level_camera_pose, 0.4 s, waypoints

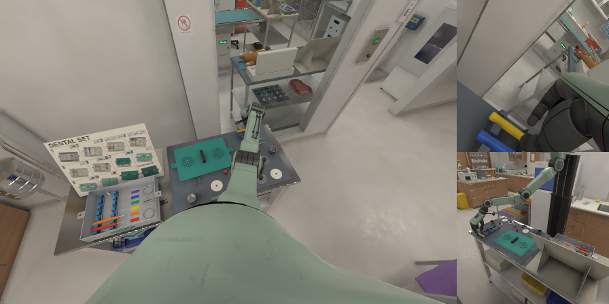R 114 779 749, 13 99 4, -25 -1 97, 6, tips 20 38 149, 21 75 150, 8 53 89, -13 48 80. Base. Camera 1699, 0 82 57, 100 0 0
R529695437513599504475499597006t500500500i500500500m500500500r500500500 B500500500

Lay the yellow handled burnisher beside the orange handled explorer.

R529702437513599504475499597007t499499500
